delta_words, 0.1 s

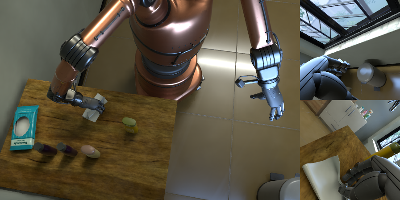R -261 1117 392, 20 98 -3, 96 -20 -21, 9, tips 13 30 103, 17 51 105, 4 51 104, -11 51 103. L 373 838 292, 0 100 0, -58 0 81, 81, tips 13 10 103, 18 -89 104, 3 -89 105, -11 -90 102. Camera 1131, -2 93 36, 100 2 0

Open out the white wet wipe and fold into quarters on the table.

R right 3 up 1 near 1 tipaway 0 open 22t500485500i500506501m500506501r500506500 L right 0
